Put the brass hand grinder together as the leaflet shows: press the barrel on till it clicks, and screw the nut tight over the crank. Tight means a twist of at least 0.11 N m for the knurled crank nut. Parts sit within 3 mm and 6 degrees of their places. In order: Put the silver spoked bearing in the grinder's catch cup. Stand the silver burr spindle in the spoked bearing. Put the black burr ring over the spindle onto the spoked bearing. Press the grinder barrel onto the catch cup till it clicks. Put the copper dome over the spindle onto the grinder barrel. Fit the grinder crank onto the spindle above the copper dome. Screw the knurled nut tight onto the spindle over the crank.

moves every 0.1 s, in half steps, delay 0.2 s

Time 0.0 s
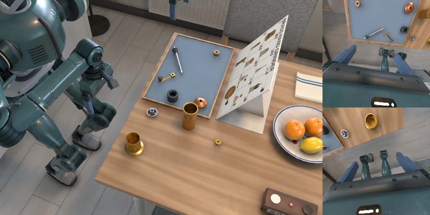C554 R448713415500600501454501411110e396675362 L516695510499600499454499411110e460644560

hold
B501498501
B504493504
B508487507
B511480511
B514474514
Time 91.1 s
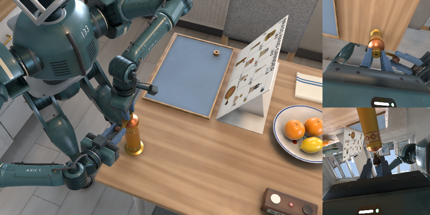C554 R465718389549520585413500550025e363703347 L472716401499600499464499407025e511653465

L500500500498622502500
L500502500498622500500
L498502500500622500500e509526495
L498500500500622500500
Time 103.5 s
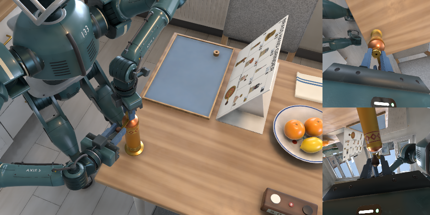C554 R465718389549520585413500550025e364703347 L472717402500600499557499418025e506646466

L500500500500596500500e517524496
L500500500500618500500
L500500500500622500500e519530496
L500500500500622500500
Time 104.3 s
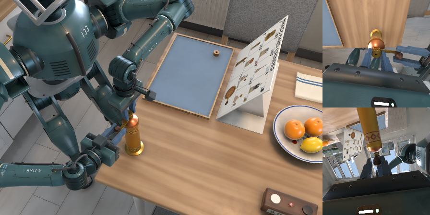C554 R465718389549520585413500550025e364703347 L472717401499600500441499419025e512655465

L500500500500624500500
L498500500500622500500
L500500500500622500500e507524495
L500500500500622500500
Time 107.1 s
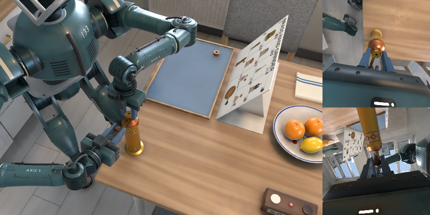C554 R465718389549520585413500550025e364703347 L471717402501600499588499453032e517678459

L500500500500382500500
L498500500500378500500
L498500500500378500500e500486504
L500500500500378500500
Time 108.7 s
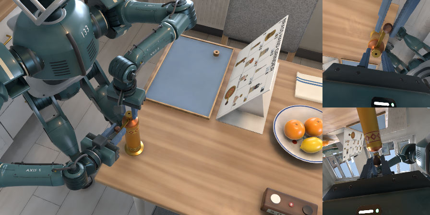C554 R465718389549520585413500550025e364703347 L471717401499600501404499527032e515664463

L500500500500378502500e489472507
L500500500500378502500
L500498500500376500500
L500500500500378500500e485470504
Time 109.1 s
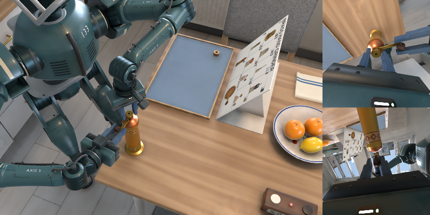C554 R465718389549520585413500550025e364703347 L472717401498600500419499442032e513659464

L500500500500378500500
L500500500500378500500
L500500500500378500500e479468506
L500500500500386500488
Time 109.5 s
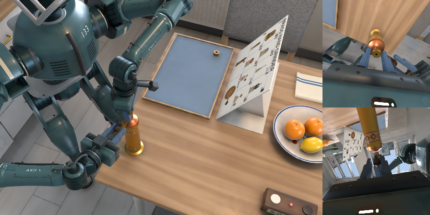C554 R465718389549520585413500550025e364703347 L472717401499600499494499400032e510652465

L500498500500426500500
L500500500500472500500
L500500500
L500500500500508500500
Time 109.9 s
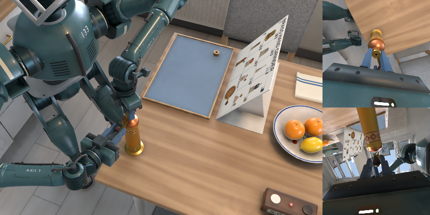C554 R465718389549520585413500550025e364703347 L472717401500600499557499418024e506647466

L500500500500550500495
L500500500500596500500e517522496
L500500500500618502500
L500500500500622502500
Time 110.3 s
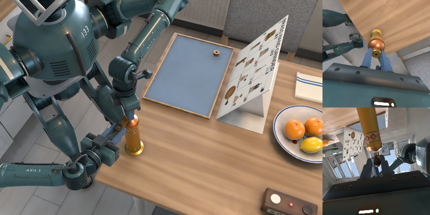C554 R465718389549520585413500550025e364703347 L471717401500600499536499407023e507648466

L500500500500622500500e515530496
L500500500498622500500
L500500500498622500500e513526495
L500500498500624500500
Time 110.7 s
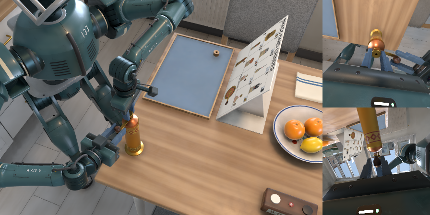C554 R465718389549520585413500550025e364703347 L472717401499600500450499413023e511654464

L500500498500622500500e511526495
L500500500500622502500
L500500500500624502500e508524497
L498500500498624500500
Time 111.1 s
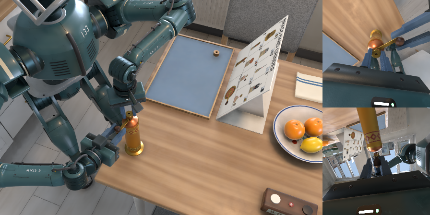C554 R465718389549520585413500550025e363703347 L472717401499600501401499484023e514660463

L498500500498624500500
L500500500500622500500e505522494
L500500500500622500500
L500500500500624500500e504518496
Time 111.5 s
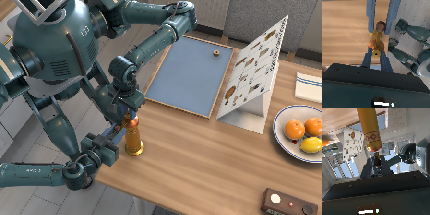C554 R465718389549520585413500550025e364703347 L471717401499600501426499567023e515666462

L500500500500624500500
L500500500498622500500
L500500500498622500500e502516496
L500500500498624500500
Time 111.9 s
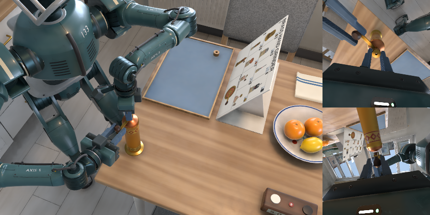C554 R465718389549520585413500550025e364703347 L471717401500600502495498600023e516670461

L500500500500622500500
L500500500500622500500e500514496
L500500498500624502500
L500500500498624502500
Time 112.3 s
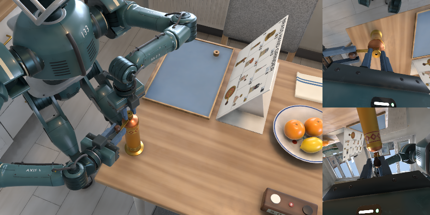C554 R465718389549520585413500550025e364703347 L471717401501600501581499558023e517674460

L500500500498624500500e502514498
L500500500498614500500
L498500500500574500500
hold
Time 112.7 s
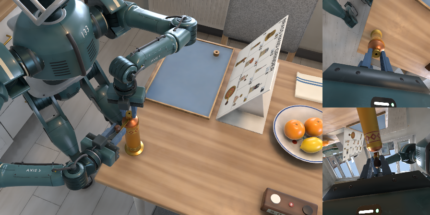C554 R465718389549520585413500550025e364703347 L471717402501600499596499473023e517678459

L500500500
hold
L500500500500500502515
L500500500500500500508
L500500500500500500500
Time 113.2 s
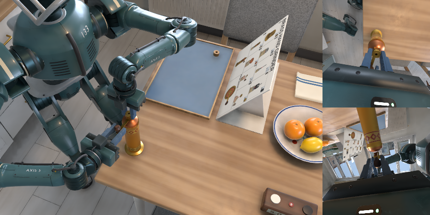C554 R465718389549520585413500550025e364703347 L471717402501600499588499453023e517679459

hold
L500500500500492500500
L500500500500450500500
L500500500500406500500e500486504
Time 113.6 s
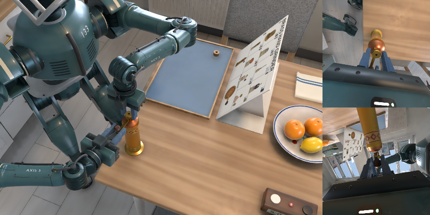C554 R465718389549520585413500550025e364703347 L471717402501600499588499453031e517679459

L500500500500382500500
L500500500500378500500
L500500500500378500500e500484504
L500500500500378500500
